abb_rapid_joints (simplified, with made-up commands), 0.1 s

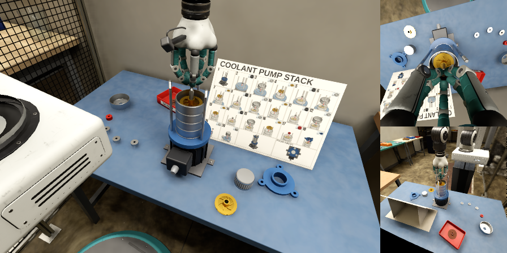R joints 13 13 127 0 41 -44, 460 -89 314, 0 0 -100, 86 51 0, 12, tips 0 -15 146, 14 -5 146, 8 11 147, -8 11 147, -14 -5 147. Torso joints 804. Base. Camera 34 -304 584, 66 33 -68, 48 -88 3
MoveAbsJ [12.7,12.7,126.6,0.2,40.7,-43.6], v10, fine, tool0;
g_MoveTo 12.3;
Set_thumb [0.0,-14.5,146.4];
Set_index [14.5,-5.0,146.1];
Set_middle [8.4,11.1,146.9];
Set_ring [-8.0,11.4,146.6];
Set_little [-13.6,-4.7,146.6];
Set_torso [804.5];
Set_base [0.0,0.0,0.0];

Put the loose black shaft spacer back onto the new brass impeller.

MoveAbsJ [12.7,15.8,127.1,0.2,37.1,-43.6], v150, fine, tool0;
g_MoveTo 0.0;
Set_thumb [0.0,-3.4,140.3];
Set_index [0.6,-1.1,138.1];
Set_middle [-2.5,-1.1,137.8];
Set_ring [2.3,0.6,138.1];
Set_little [2.3,-2.5,137.6];
Set_base [-0.1,-0.2,0.0];
